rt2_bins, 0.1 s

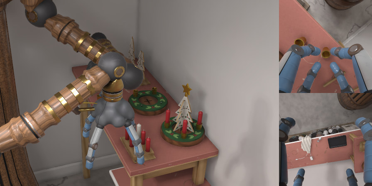R 677 -41 342, 0 0 -100, 0 100 0, 195, tips 0 -110 179, 109 0 179, 0 109 179, -109 0 179. L 117 563 65, 0 0 -100, -55 -84 0, 44, tips 0 31 179, 31 0 178, 0 -32 179, -32 0 179. Base. Camera 1312 -848 1147, -48 72 -51, 82 57 3

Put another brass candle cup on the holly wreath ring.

0 128 128 128 128 128 128 0 128 128 128 128 128 128 128 128 128 128 128 128 128 128 126 128 128 128 198 128 128 128 128 128 128 128 128 128 128 128 128 128 128 128
